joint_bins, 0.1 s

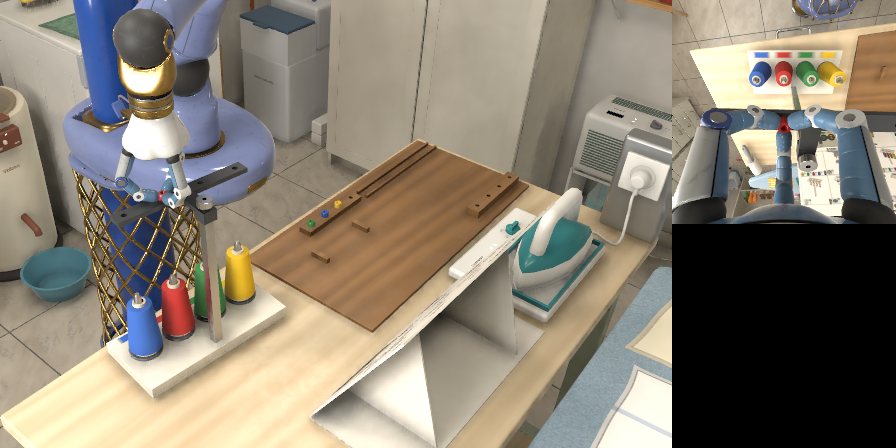R joints 14 34 -53 73 26 85 -116, 413 -362 293, 0 0 -100, 61 79 0, 11, tips 0 -13 132, 12 6 132, -11 6 132. Torso joints 593. Base. Camera 1142 -930 916, -47 65 -59, 79 61 4

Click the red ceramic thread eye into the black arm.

128 128 128 128 128 128 128 0 128 128 128 127 127 127 128 128 128 128 128 128 128
